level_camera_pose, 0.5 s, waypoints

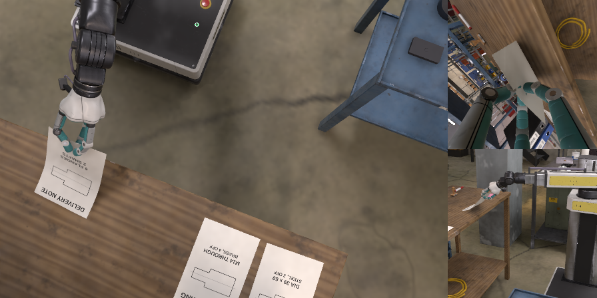R -329 1037 134, -33 60 -73, 92 39 -9, 5, tips 0 -11 147, 9 5 147, -9 5 147. Camera 1263, 1 99 12, 100 -1 0
R418759284467560427592539491005t500500500i500500500m500500500

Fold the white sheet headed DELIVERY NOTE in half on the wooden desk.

R419745285462538416587545481006t500500499
